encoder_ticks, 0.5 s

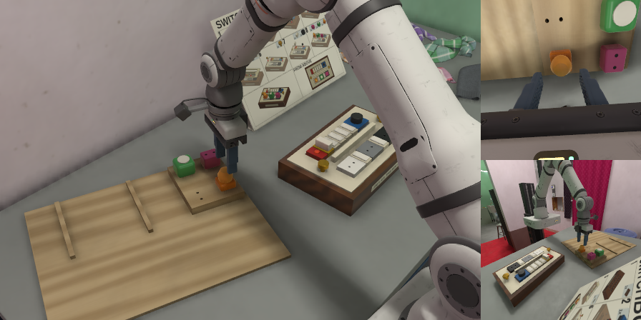R joints 8 46 94 0 41 98, 637 -79 101, 0 0 -100, 96 -28 0, 50. Torso joints 554. Base. Camera -36 465 788, 59 -51 -62, -66 -75 -1
2138,2567,3115,2050,2509,3162,50,554,0,0,2048

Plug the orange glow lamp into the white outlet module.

2136,2588,3111,2053,2492,3161,50,554,0,0,2048
